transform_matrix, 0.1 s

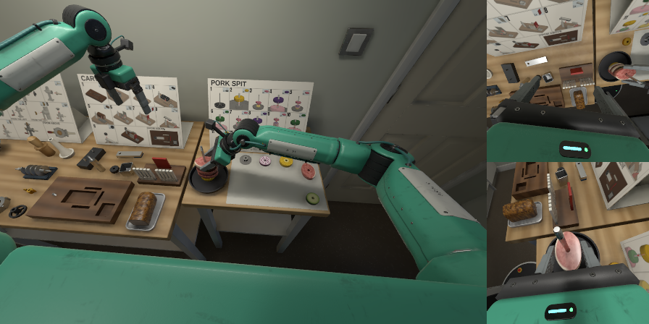R 523 177 109, -1 71 -71, 100 1 0, 51. L 600 403 282, 0 0 -100, -33 -94 0, 110. Base. Head 5 52. Camera 131 8 622, 62 5 -79, 8 -100 0
right matrix: -0.010 1.000 -0.008 0.523 0.707 0.013 0.707 0.177 0.707 0.001 -0.707 0.109; gripper: 0.051
left matrix: 0.944 -0.331 -0.004 0.600 -0.331 -0.944 -0.001 0.403 -0.004 0.002 -1.000 0.282; gripper: 0.110
base: 0.000 0.000 0.000
head: 0.079 0.901

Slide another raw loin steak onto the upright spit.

right matrix: -0.010 1.000 -0.007 0.524 0.708 0.012 0.706 0.176 0.706 0.002 -0.708 0.105; gripper: 0.046
left matrix: 0.943 -0.331 -0.005 0.600 -0.331 -0.943 -0.001 0.403 -0.004 0.002 -1.000 0.282
